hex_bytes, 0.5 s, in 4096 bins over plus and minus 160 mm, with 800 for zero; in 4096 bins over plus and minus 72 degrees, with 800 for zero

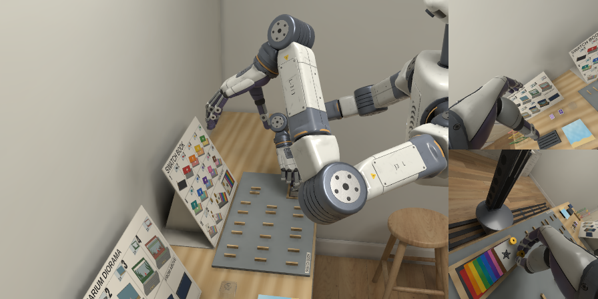R 226 965 1755, 0 100 0, 30 0 -95, 10, tips 16 35 125, 23 60 125, 7 60 126, -10 40 63, -21 39 57. L 26 467 1132, 0 100 0, 98 0 -19, 96, tips 15 12 123, 21 -106 124, 4 -106 125, -13 -107 122, -28 -104 102. Base. Camera 1015, -1 42 91, 100 2 0

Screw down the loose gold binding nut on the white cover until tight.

81281581680A806E2CFFF8038107FE8067F37FB7F77F47F08027FE7C380880E7E4800800800800800800000800800800800800800800800800800800800800800800800800800
